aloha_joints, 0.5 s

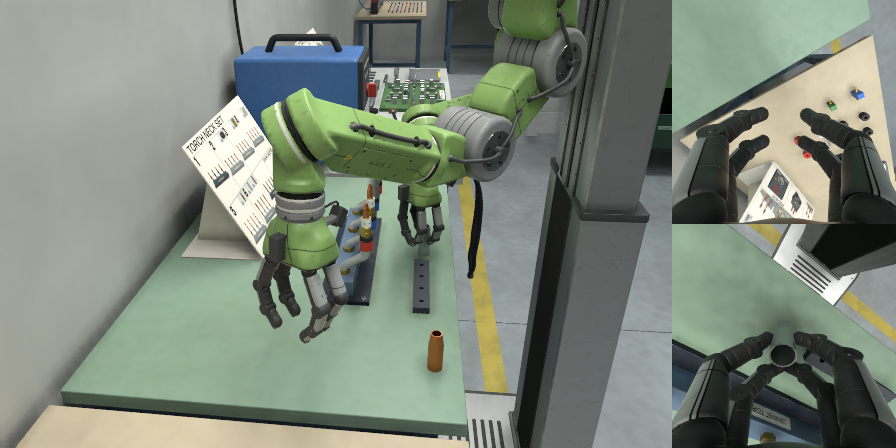R joints -49 -37 24 104 144 111 68, 214 -44 45, 0 0 -100, -57 82 0, 20, tips 19 -18 146, 18 17 146, -18 5 146, -18 -5 146. L joints 44 -16 58 71 127 137 53, 370 485 201, 4 7 -100, -86 50 0, 34, tips 18 25 147, 18 -25 146, -18 -25 146, -18 25 146. Torso joints 847. Base. Camera 230 1089 652, 13 -88 -45, -99 -13 -3
[0.770, -0.285, 1.012, 1.231, 2.213, 2.398, 0.929, 0.27, 0.018, 0.025, 0.147, 0.018, -0.025, 0.146, -0.018, -0.025, 0.146, -0.018, 0.025, 0.146, -0.855, -0.642, 0.417, 1.814, 2.512, 1.939, 1.187, 0.16, 0.019, -0.018, 0.146, 0.018, 0.017, 0.146, -0.018, 0.005, 0.146, -0.018, -0.005, 0.146, 0.847, 0.000, 0.000, 0.000]

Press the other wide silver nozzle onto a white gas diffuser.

[0.770, -0.286, 1.012, 1.231, 2.213, 2.398, 0.929, 0.27, 0.018, 0.025, 0.147, 0.018, -0.025, 0.146, -0.018, -0.024, 0.146, -0.018, 0.024, 0.146, -0.855, -0.677, 0.483, 1.867, 2.447, 2.061, 1.122, 0.03, 0.019, -0.002, 0.139, 0.018, -0.006, 0.136, -0.018, -0.017, 0.133, -0.018, 0.017, 0.133, 0.847, 0.000, 0.000, -0.001]
